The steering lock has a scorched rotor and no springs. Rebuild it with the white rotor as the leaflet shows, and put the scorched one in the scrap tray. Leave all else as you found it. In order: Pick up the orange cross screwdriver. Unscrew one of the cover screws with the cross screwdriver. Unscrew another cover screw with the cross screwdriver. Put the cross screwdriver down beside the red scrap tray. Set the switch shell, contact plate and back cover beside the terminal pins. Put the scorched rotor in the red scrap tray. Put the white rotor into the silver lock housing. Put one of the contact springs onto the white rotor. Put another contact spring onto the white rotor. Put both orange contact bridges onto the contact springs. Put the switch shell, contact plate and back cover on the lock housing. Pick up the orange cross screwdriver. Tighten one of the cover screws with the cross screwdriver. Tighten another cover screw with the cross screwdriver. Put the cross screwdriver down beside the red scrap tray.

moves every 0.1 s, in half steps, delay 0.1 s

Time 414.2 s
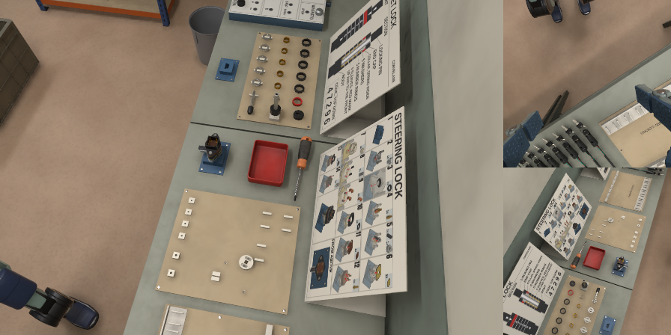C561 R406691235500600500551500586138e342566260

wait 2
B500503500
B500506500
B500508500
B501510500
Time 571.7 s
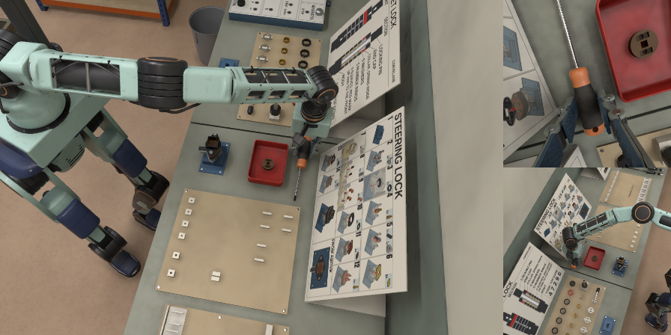C561 R543733395500600500403500523032e464635372

hold
R500496500
R497480503503500500500
R491458508506500500500
R470440522513500498500
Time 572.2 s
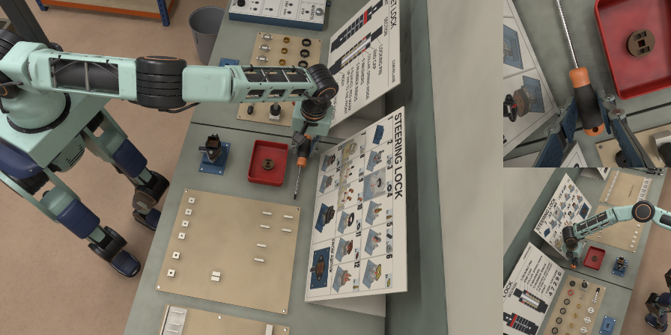C561 R543730396500600501403500523032e463633372

R452430540520498496500
R435434550525498495500e457436431
R426440558527498497500
R423450558530498497500
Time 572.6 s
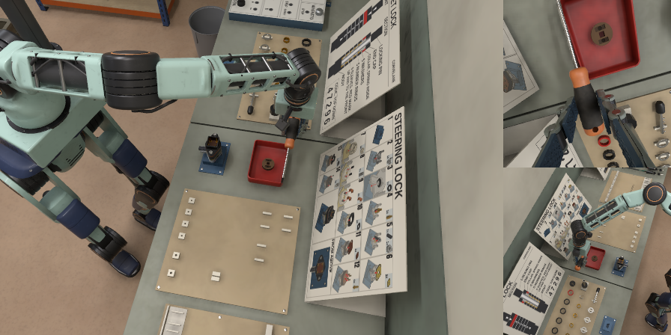C561 R531717405504599516402501522032e456619360

R421454561530498497500
R416460560532498496500
R413464560532496496500e446488434
R410472557532496496500e447504433
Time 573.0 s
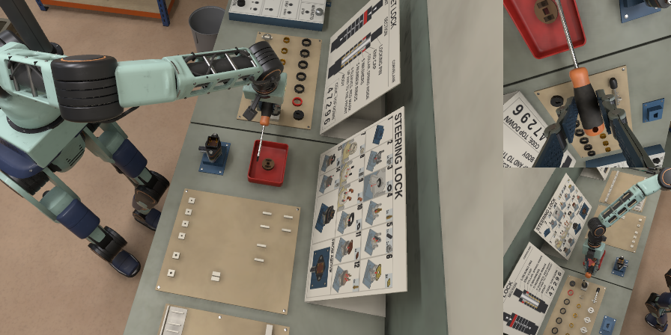C561 R514707418508592537402500521032e444609347

R412482556534498495500
R416496551534498495500
R423506539531496495500
R448516511521498497500
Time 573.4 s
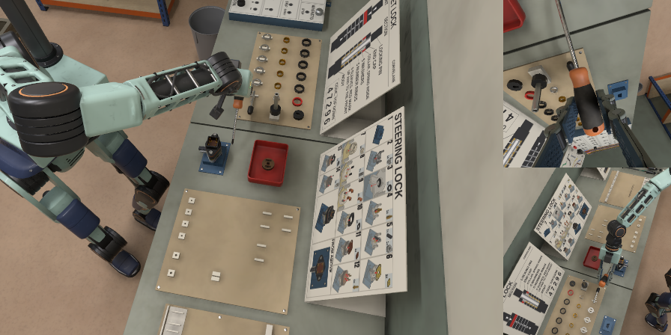C561 R495705429511581558402500519032e432610333

R475518483508498499500
R491504471490498502500
R495488472473500506500
R494478473462500507500
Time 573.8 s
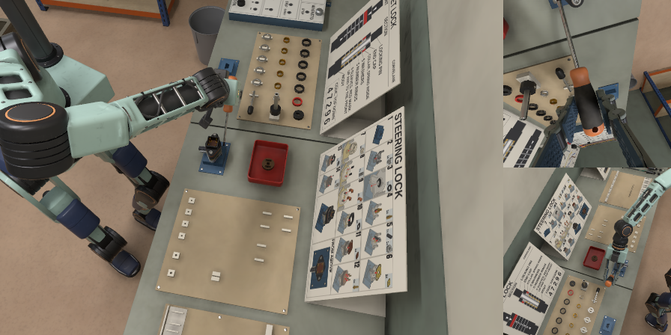C561 R489706426511580559402500518033e427613327

R495474469458500509500
R495474466457500507500
R493476468457500507500
R493478465455500509500
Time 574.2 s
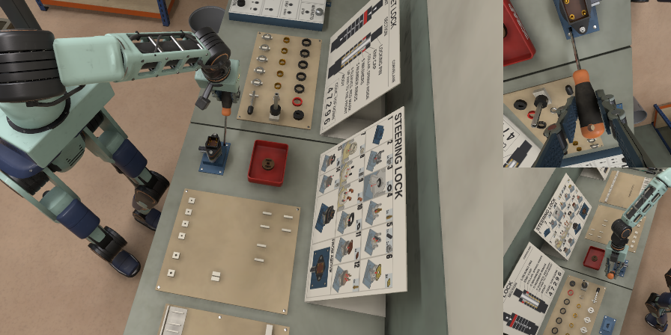C561 R488701419506595532402500518031e428593343

R495482464455500509500e514458573
R493484462457500507500
R493486462458500509500
R493490468465500507500
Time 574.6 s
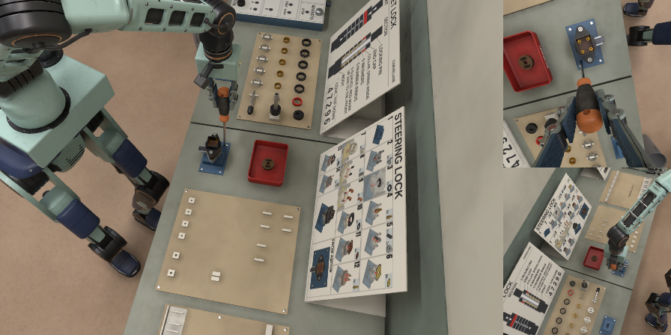C561 R487697411500600499402500518032e431583359

R496496478473500503500
R497498485485500503500
R500500494493500502490
hold
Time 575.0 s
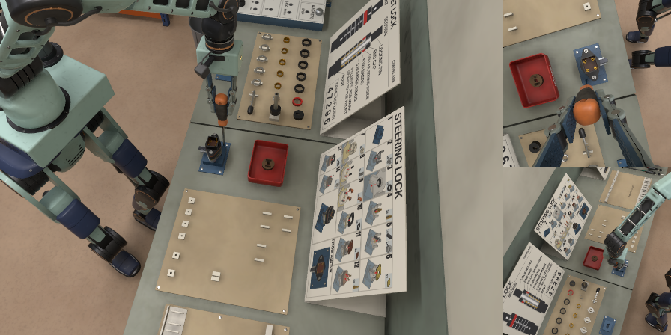C561 R486696407497599484402500519031e433581367

hold
hold
hold
hold
R503478503
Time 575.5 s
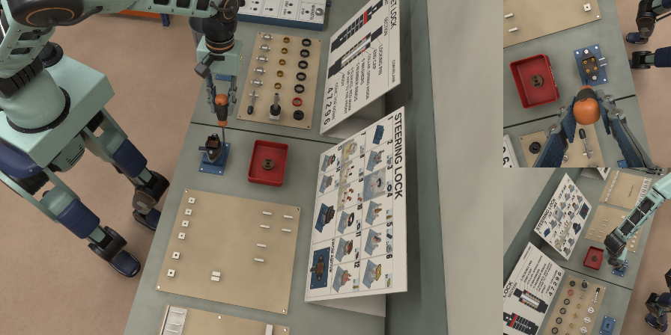C561 R486696407497599483402500519031e433581368

R506454505
R505428504
R502416501502492501500
R500432494505460507500e472488478
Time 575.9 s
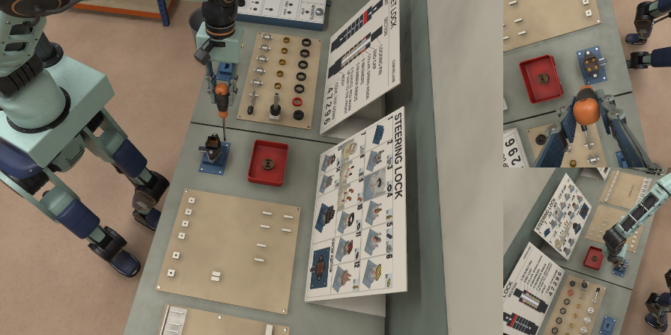C561 R487684407497598483402500518031e430577369

R498456490508426509500e483506459
R496474486509406514500
R493478486511400512500
R492480485511398509500
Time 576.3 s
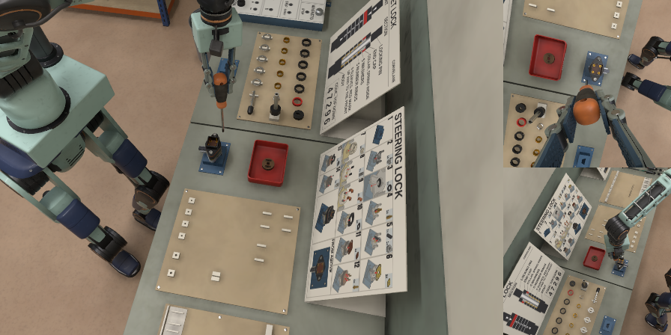C561 R486675405498599488408493462031e425577362

R488482484509398508500e490530438
R483488486509398508500e493538435
R481498486510400506500e493542438
R482508487509398505500e496548438
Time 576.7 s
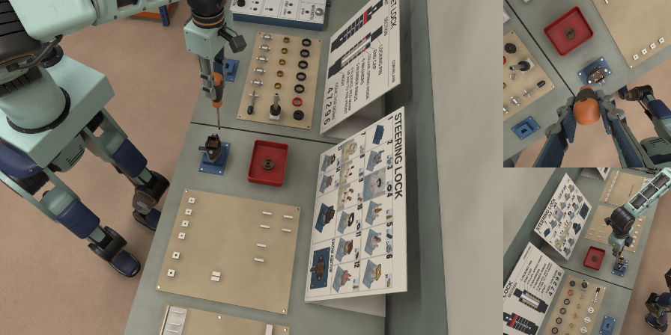C561 R483671402499600494462494408031e422583348

R484514488507404501500e500552445
R489514491507424501500
R495510493504446501500
R498506499502472501500
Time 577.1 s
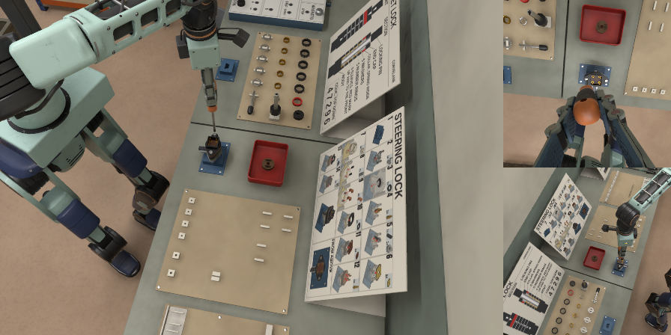C561 R480674400500600500524500403031e421593336

R499502502500492500500
hold
hold
R501508498
